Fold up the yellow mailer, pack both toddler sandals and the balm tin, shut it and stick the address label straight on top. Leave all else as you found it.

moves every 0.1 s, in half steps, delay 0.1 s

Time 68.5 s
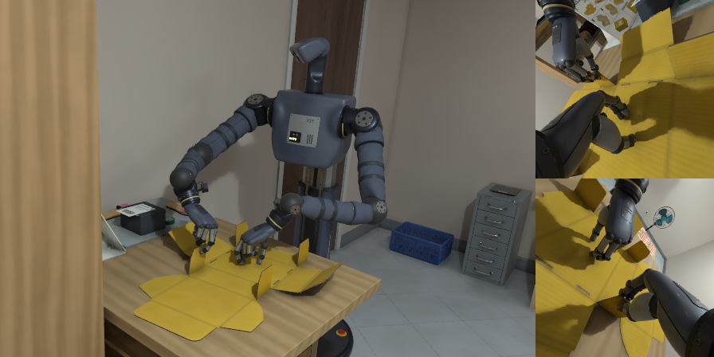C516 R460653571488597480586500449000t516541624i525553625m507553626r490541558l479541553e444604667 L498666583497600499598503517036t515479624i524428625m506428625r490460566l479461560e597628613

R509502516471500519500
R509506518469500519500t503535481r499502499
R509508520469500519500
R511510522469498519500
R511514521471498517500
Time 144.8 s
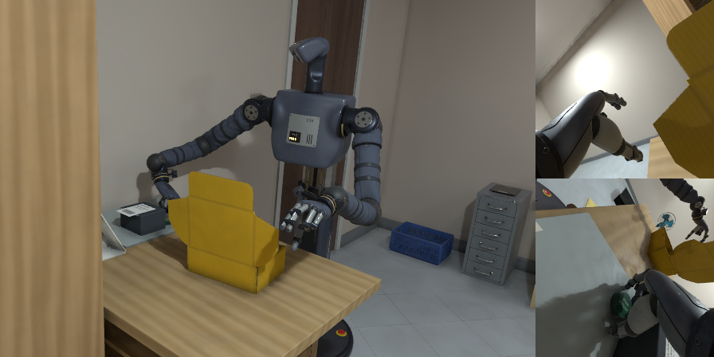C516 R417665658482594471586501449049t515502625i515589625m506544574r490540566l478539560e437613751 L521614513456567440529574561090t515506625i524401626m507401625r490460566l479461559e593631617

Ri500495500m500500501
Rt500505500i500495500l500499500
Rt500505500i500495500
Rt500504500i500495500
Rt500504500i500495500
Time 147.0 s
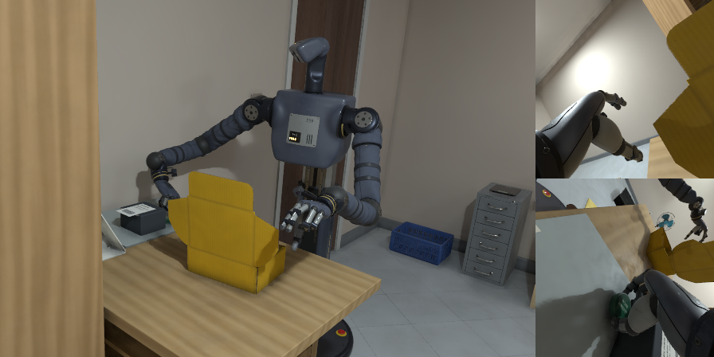C516 R416662658482594471586501449030t515513624i515573625m506544564r491541558l479541552e436612751 L521614513456567440529574561090t515506625i524401626m507401625r490460566l479461559e593631617

R502420500
R506410494
R523416477r500502499l500501499
R544432458500502498500
R561460439
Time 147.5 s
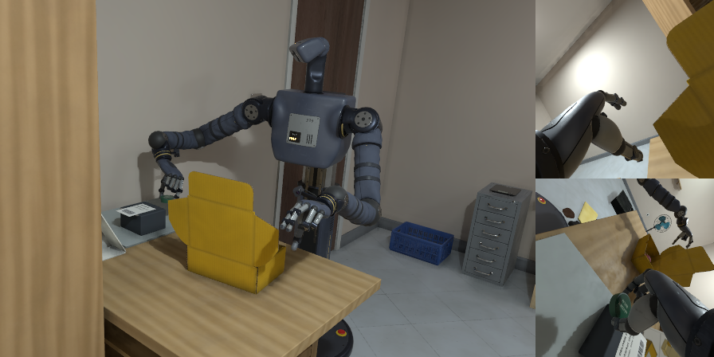C516 R420640654482594471586501449031t515513624i515573625m506545563r490542556l478542551e431605752 L521614513456567440529574561090t515506625i524401626m507401625r490460566l479461559e593631617

R569484427
R571498423500502500500
R573500425500502498500
R573498427500502498500
R573498425
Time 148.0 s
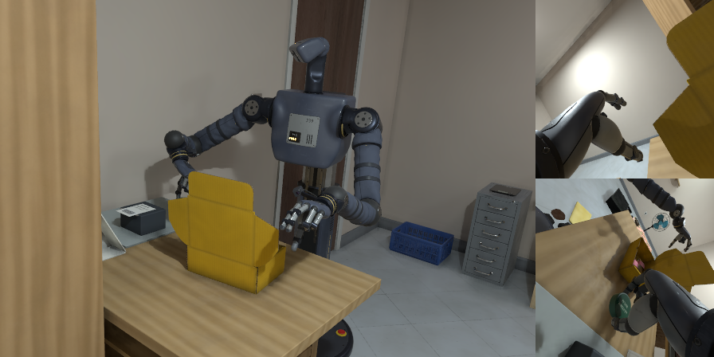C516 R440637635483595473585500447031t515513624i515573625m506545563r490543556l478542551e428610736 L521614513456567440529574561090t515506625i524401626m507401625r490460566l479461559e593631617

R575498423500502500500
R575498423
R575500425500502498500
R575500427500502498500e536528411
R575502425
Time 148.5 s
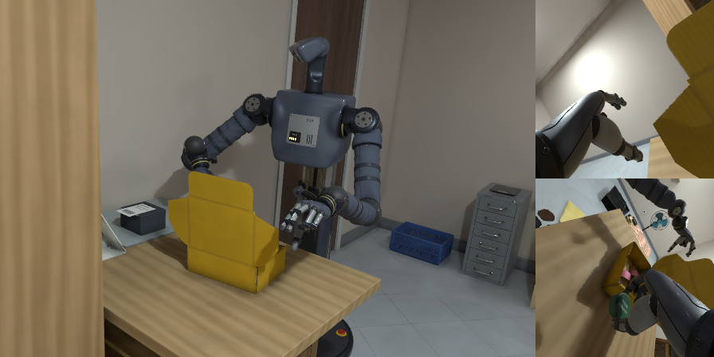C516 R461637614483595474584501446031t515513624i515573625m506545563r490543556l478542551e433619711 L521614513456567440529574561090t515506625i524401626m507401625r490460566l479461559e593631617

R575504421500502500500
R572504419500504500500
R572502419
R571502423500502498500
R571502425500502498500
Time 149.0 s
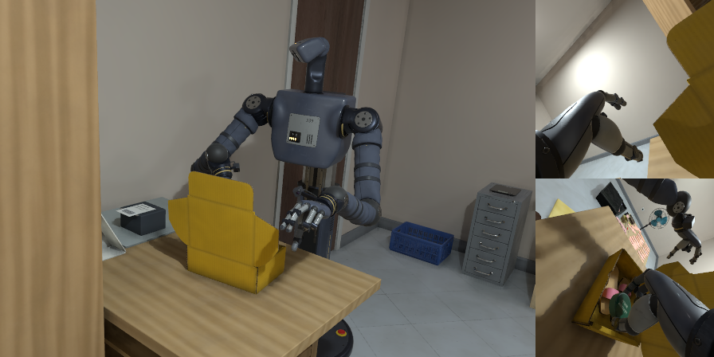C516 R479638594483595475583501444031t515513624i515573625m506545563r490543556l478542551e445622686 L521614513456567440529574561090t515506625i524401626m507401625r490460566l479461559e593631617

R575504427e545486430
R575508433500502500500e539478436
R560518445e536484452
R542524460498502498500
R521516479
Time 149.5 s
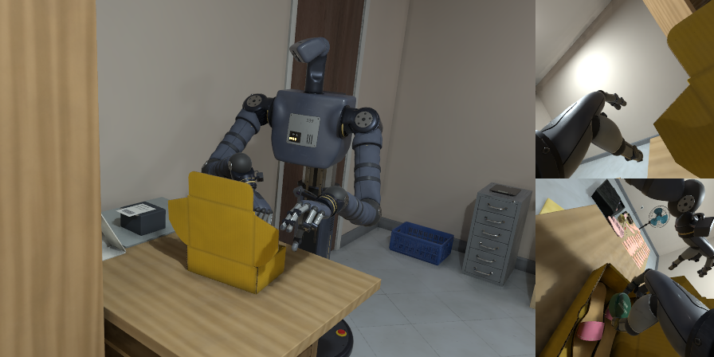C516 R501641574483596477582501443031t515513624i515573625m506545563r490543556l478542551e458618667 L522614513456567440529574561090t515506625i524401626m507401625r490460566l479461559e593631617

hold
R498502502500500500500
hold
R500506500
R498528500
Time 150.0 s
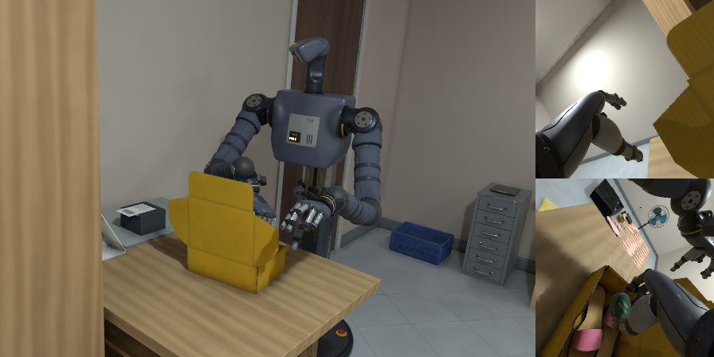C516 R502642572483596477582500442031t515513624i515573625m506545563r490543556l478542551e461618666 L521614513456567440529574561090t515506625i524401626m507401625r490460566l479461559e593631617

R498554500
R500572502
R502576502
R502562502
R502542502
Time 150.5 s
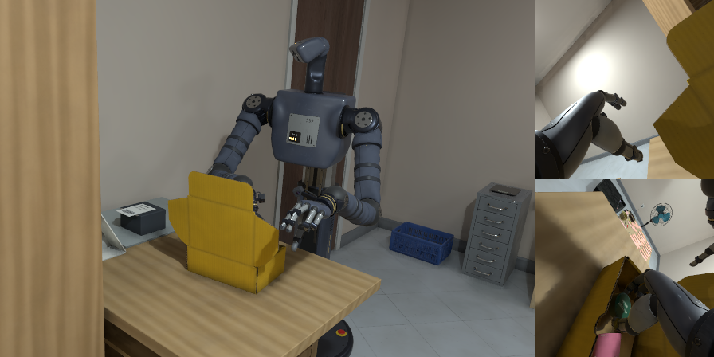C516 R502659573483596477582500442031t515513624i515573625m506545563r490543556l478542551e463622669 L521614513456567440529574561090t515506625i524401626m507401625r490460566l479461559e593631617

R500520500
R500506500
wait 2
Rt500511499i501489498
Rt501500500i500500501
Rt500498500i500502500
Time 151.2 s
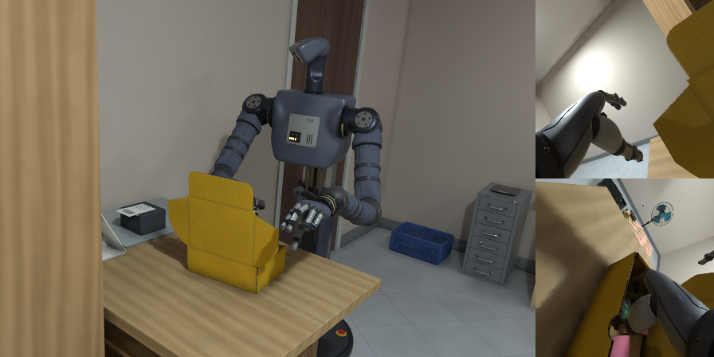C516 R502663573483596477582500442031t515513624i515573625m506545563r490543556l478542551e464624670 L521614513456567440529574561090t515506625i524401626m507401625r490460566l479461559e593631617

Rt500497500i500502500
Rt500497500i500503499
Rt500493500i500510500m500499503r500499502l500499501
Rt500496500i500510500m500499507r500496504l501497503
Rt500499500m500498507r500499505l500499504
Rm500499507r500499503l500499503
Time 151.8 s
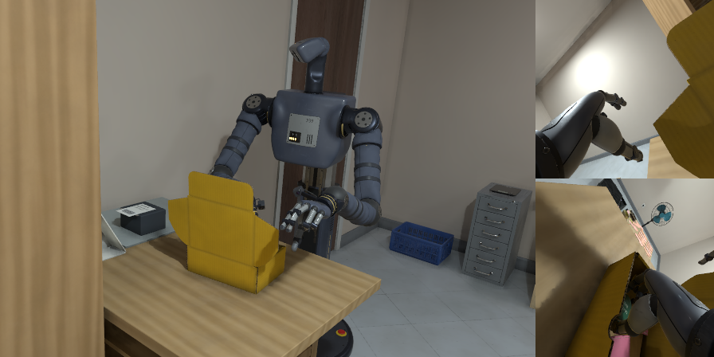C516 R502663573483596477582500442041t515507625i515581626m506544564r490542557l478541551e464624670 L521614513456567440529574561090t515506625i524401626m507401625r490460566l479461559e593631617

Rm500500505r500501505l501499506
hold
Rt500501500
R500498500m500500501r500500502
R500494500
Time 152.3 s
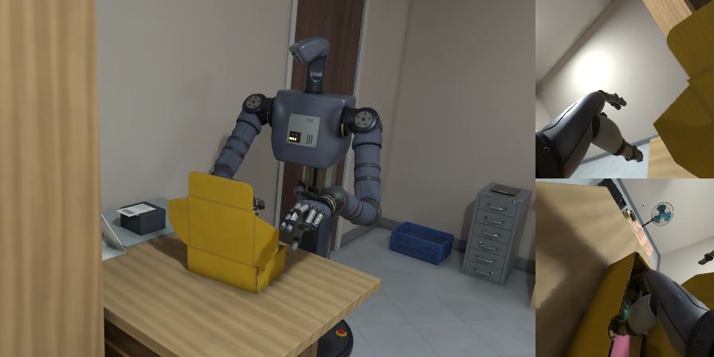C516 R502663573483596477582500442042t515507625i515586625m506543574r490541564l479539559e464624670 L521614513456567440529574561090t515506625i524401626m507401625r490460566l479461559e593631617

R500478498r500499501
R500454498r500499501
R500432500
R498418500498502498500
R496414506496506494500
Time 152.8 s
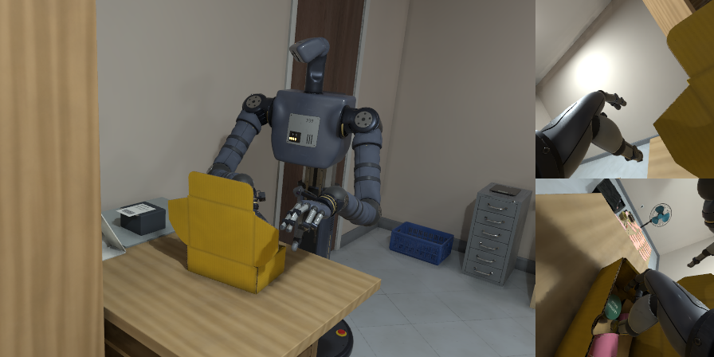C516 R502656572483596477582500442042t515508625i515586625m506543574r490540566l479539559e462621668 L521614513456567440529574561090t515506625i524401626m507401625r490460566l479461559e593631617

R491416516491514488500
R487428523487520483500e463500528
R481446529485524481500e458504540
R481458529485524479500
R483464531485522479500
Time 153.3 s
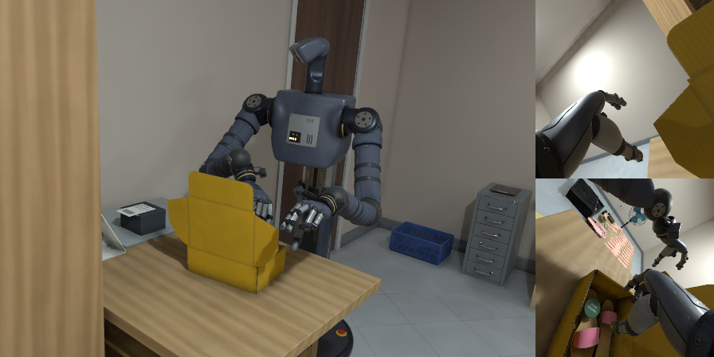C516 R500634576490595470573487433042t515508625i515586625m506543574r490540566l479539559e454620673 L521614513456567440529574561090t515506625i524401626m507401625r490460566l479461559e593631617

R485464529485524481500
R487462527485524481500
R487462527485524479500
R485462525485524479500
R485464521483524481500
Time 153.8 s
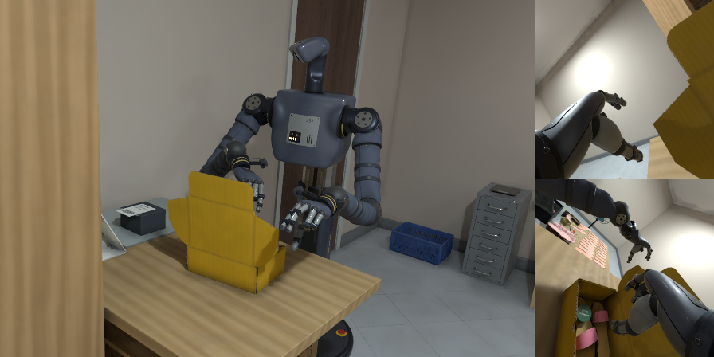C516 R496623584500590457552464423042t515508625i515586625m506543574r490540566l479539559e453628686 L521614513456567440529574561090t515506625i524401626m507401625r490460566l479461559e593631617

R487464519483524483500
R487464515481522483500
R486464509479522483500
R486466503479524485500
R488468497478524489500
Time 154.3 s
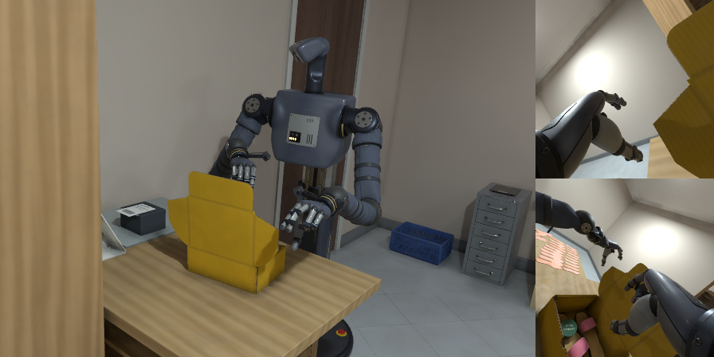C516 R492612588505581442525443422042t515508625i515586625m506543574r490540566l479539559e460635695 L521614513456567440529574561090t515506625i524401626m507401625r490460566l479461559e593631617

R488468489476522491500e534516507
R487468481474522493500e522510501
R487468471472522495500e522506493
R488470463472522499500e525504485
R488472455472522501500e527502479
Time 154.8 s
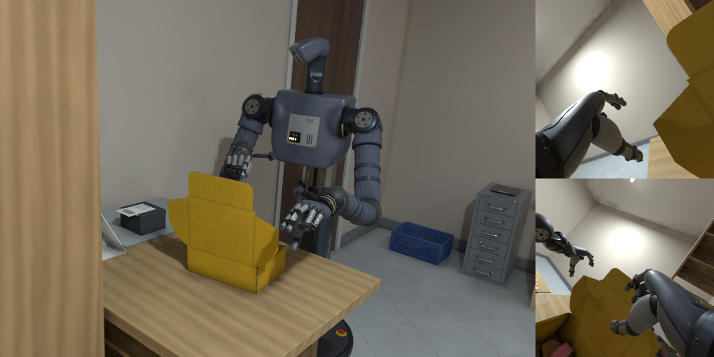C516 R487601584496564423500423436042t515508625i515586625m506543574r490540566l479539559e469639696 L521614513456567440529574561090t515506625i524401626m507401625r490460566l479461559e593631617

R488474449470520503500e533500471
R490474448472520503500e545500468
R492476450474518503500e556500464
R496482464480514503500e547500474
R499492486e524500489
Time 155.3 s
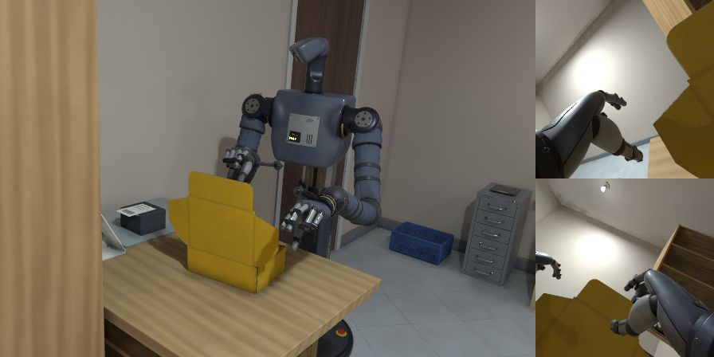C516 R483593570480541411491409460042t515508625i515586625m506543574r490540566l479539559e479639688 L521614513456567440529574561090t515506625i524401626m507401625r490460566l479461559e593631617

hold
hold
hold
hold
hold
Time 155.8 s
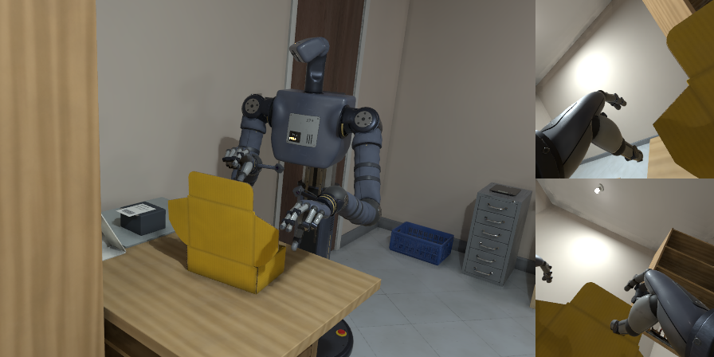C516 R483592568477538410491407463042t515508625i515586625m506543574r490540566l479539559e482639687 L521614513456567440529574561090t515506625i524401626m507401625r490460566l479461559e593631617

Rt500498500i501503500m500500504
Rt500492500i504510500m499505522
Rt500485500i506516500m499527543
Rt500483499i506516499m500552545
Rt501488498i506510498m501555527
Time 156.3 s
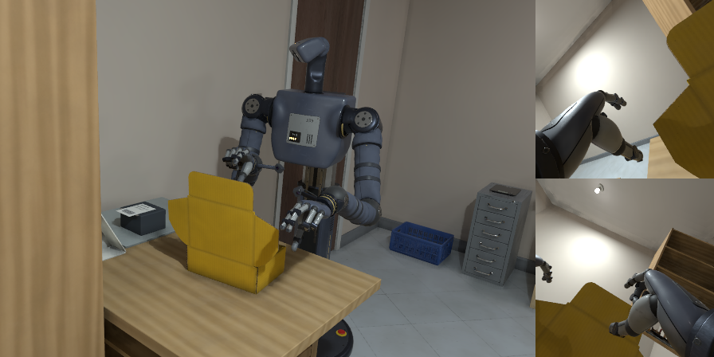C516 R483592568477538410491407463050t515503625i517592626m505544588r490540566l479539559e482639687 L521614513456567440529574561090t515506625i524401626m507401625r490460566l479461559e593631617

Rm501535507
Rm501517500
Rt500499500
hold
hold
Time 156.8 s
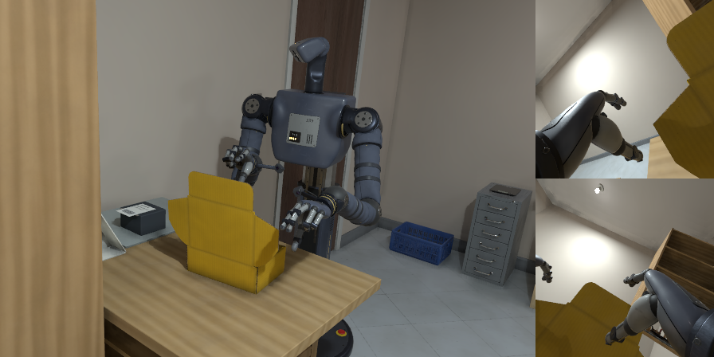C516 R483592568477538410491407463096t515488623i524602625m506605625r490540566l479539559e482639687 L521614513456567440529574561090t515506625i524401626m507401625r490460566l479461559e593631617

Rm500501500e490498500
Re458490496
Re428480495
R500500500e416472492
Re414464488
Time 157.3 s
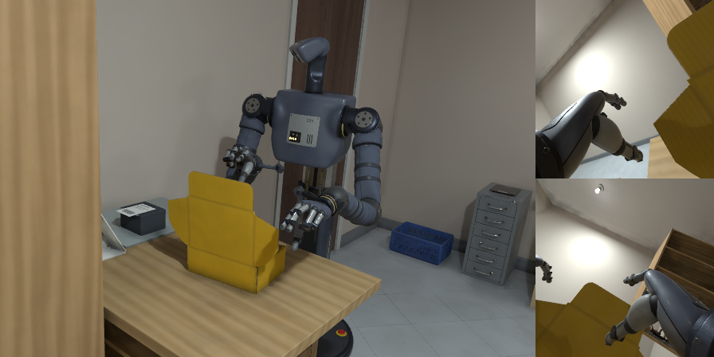C516 R483592568477538410491407463096t515488623i524602625m506606626r490540566l479539559e474637686 L521614513456567440529574561090t515506625i524401626m507401625r490460566l479461559e593631617

Re417456486
Re419448484
Re423442483
Re431436481
Re443442481
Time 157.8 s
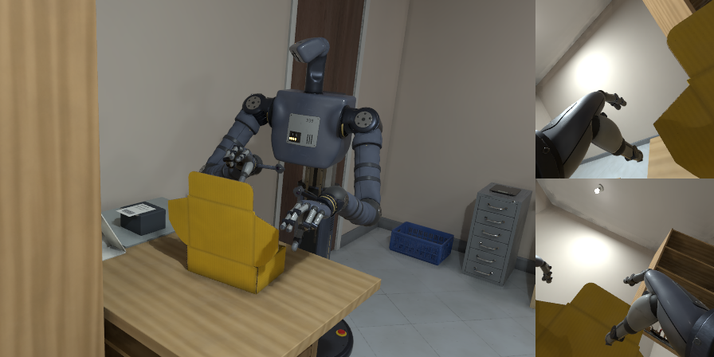C516 R483592568477537410491407464096t515488623i524602625m506606626r490540566l479539559e452625682 L521614513456567440529574561090t515506625i524401626m507401625r490460566l479461559e593631617

R498500500
hold
R502498500
hold
hold
